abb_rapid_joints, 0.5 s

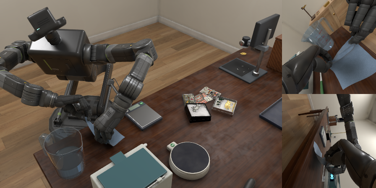R joints 132 -7 -98 56 -18 41 69, 603 289 70, 36 65 -67, -70 66 27, 0, tips 13 41 125, 23 47 124, 2 48 126, -10 43 56, -22 42 51. L joints -22 124 50 70 139 -60 -44, 680 379 50, 5 -5 -100, -72 69 -8, 0, tips 16 -44 122, 23 -55 124, 6 -54 124, -10 -43 56, -22 -42 51. Torso joints 24. Camera 1295 601 750, -78 -11 -61, -12 99 -1
T_ROB_R: MoveAbsJ [132.0,-7.1,-97.5,56.1,-17.6,41.3,68.9], vmax, fine, tool0;
T_ROB_R: g_MoveTo 0.0;
T_ROB_R: Set_thumb [13.0,41.3,124.7];
T_ROB_R: Set_index [23.2,46.7,124.2];
T_ROB_R: Set_middle [2.4,48.4,125.8];
T_ROB_R: Set_ring [-10.1,43.0,55.9];
T_ROB_R: Set_little [-22.0,41.9,50.9];
T_ROB_L: MoveAbsJ [-21.8,124.0,49.6,69.9,138.9,-60.4,-43.8], vmax, fine, tool0;
T_ROB_L: g_MoveTo 0.0;
T_ROB_L: Set_thumb [15.5,-44.1,121.8];
T_ROB_L: Set_index [22.9,-55.3,124.5];
T_ROB_L: Set_middle [5.7,-54.0,123.7];
T_ROB_L: Set_ring [-10.0,-43.2,55.9];
T_ROB_L: Set_little [-21.8,-41.7,51.0];
Set_torso [23.7];

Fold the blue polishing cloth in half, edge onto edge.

T_ROB_R: MoveAbsJ [131.9,-7.0,-97.5,56.2,-17.7,41.1,68.8], vmax, fine, tool0;
T_ROB_R: g_MoveTo 0.3;
T_ROB_R: Set_thumb [17.0,60.1,117.6];
T_ROB_R: Set_index [20.8,40.0,121.6];
T_ROB_R: Set_middle [4.9,38.7,120.8];
T_ROB_R: Set_ring [-10.7,42.4,55.7];
T_ROB_R: Set_little [-21.6,41.9,50.9];
T_ROB_L: MoveAbsJ [-21.5,123.7,49.6,70.6,138.5,-59.9,-43.7], vmax, fine, tool0;
T_ROB_L: g_MoveTo 0.2;
T_ROB_L: Set_thumb [16.8,-55.7,117.0];
T_ROB_L: Set_index [21.4,-47.5,121.4];
T_ROB_L: Set_middle [5.5,-48.7,121.1];
T_ROB_L: Set_ring [-10.2,-43.5,55.6];
T_ROB_L: Set_little [-21.5,-41.6,51.4];
